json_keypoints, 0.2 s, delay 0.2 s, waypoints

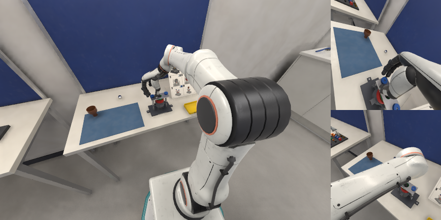R 597 79 145, -1 0 -100, 72 70 -1, 36, tips 20 38 177, 33 93 178, 9 98 179, -14 57 94, -30 56 84. Camera 19 137 592, 68 -17 -72, -25 -97 0
{"arm": {"points": [598.3, 79.5, 264.9, 576.4, 59.5, 145.2, 616.7, 98.9, 144.5], "thumb": [19.7, 37.7, 176.5], "index": [33.4, 92.7, 177.6], "middle": [9.5, 98.1, 179.3], "ring": [-14.0, 57.0, 93.6], "little": [-30.4, 55.5, 84.4]}}

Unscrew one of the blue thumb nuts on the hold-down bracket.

{"arm": {"points": [595.9, 79.1, 263.5, 582.4, 74.0, 143.6, 608.8, 83.0, 143.5], "thumb": [23.3, 60.6, 170.5], "index": [32.4, 83.1, 175.4], "middle": [8.2, 82.6, 174.0], "ring": [-14.0, 57.0, 87.5], "little": [-29.3, 56.6, 78.3]}}
